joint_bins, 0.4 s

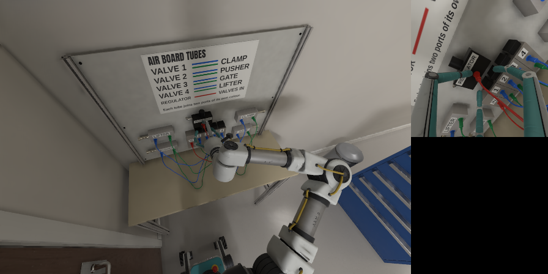R joints 133 53 -94 123 -131 75 77, 690 -158 287, 95 0 -30, -30 0 -95, 63, tips 0 -26 195, 39 22 199, -37 21 198. Torso joints 203. Base. Head -16 53. Camera 211 -30 865, 57 -17 -80, -28 -96 -1

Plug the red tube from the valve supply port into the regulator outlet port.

144 132 134 136 163 143 120 133 128 116 128 127 128 127 128 128 128 128 128 128 128 128 128
